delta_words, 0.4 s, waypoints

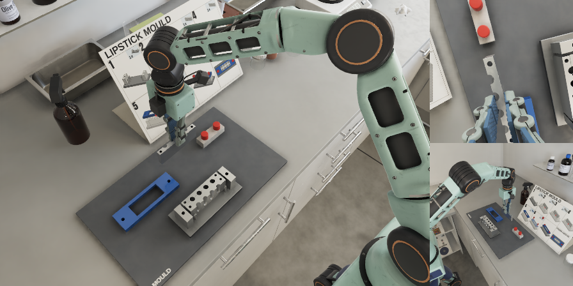R -96 739 552, 0 100 0, 73 0 -69, 12. Base. Camera 1785, 0 81 58, 100 0 0

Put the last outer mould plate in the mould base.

R right 84 down 4 near 126 cw 1 close 12
